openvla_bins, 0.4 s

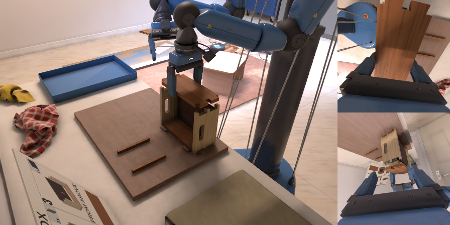R -1 -206 959, 16 96 -24, 98 -12 16, 94. L 52 -81 863, 1 83 56, -82 33 -46, 89. Base. Camera 617, -1 -83 -56

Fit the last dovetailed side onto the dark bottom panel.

128 128 128 128 128 128 255 127 135 132 128 128 128 216 128 128 128
